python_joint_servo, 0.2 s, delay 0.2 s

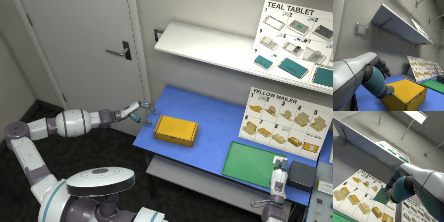R joints 136 110 -114 117 99 27 -19, 651 -627 973, 92 -1 -39, 39 -1 92, 0, tips 22 50 153, 30 66 154, 6 65 154. L joints 123 61 -102 112 70 9 53, 764 74 922, 13 -84 -52, -80 22 -56, 34, tips 21 -31 154, 30 -85 154, 6 -85 155. Torso joints 280. Base. Camera -277 -493 2487, 56 25 -79, 34 -94 -6
right.servo_j([2.367, 1.920, -1.990, 2.034, 1.730, 0.479, -0.329])
right.gripper.move(0.000)
right.move_thumb(0.022, 0.050, 0.153)
right.move_index(0.030, 0.066, 0.154)
right.move_middle(0.006, 0.065, 0.154)
left.servo_j([2.142, 1.062, -1.776, 1.951, 1.223, 0.151, 0.925])
left.gripper.move(0.034)
left.move_thumb(0.021, -0.031, 0.154)
left.move_index(0.030, -0.085, 0.154)
left.move_middle(0.006, -0.085, 0.155)
torso.move(0.280)
base.move(0.000, 0.000, 0.000)

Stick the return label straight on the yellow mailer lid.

right.servo_j([2.366, 1.851, -2.013, 2.144, 2.003, 0.545, -0.630])
right.move_thumb(0.022, 0.056, 0.151)
right.move_index(0.030, 0.062, 0.152)
right.move_middle(0.006, 0.062, 0.153)
left.servo_j([2.138, 1.061, -1.776, 1.950, 1.223, 0.153, 0.922])
left.move_middle(0.006, -0.085, 0.154)
torso.move(0.282)
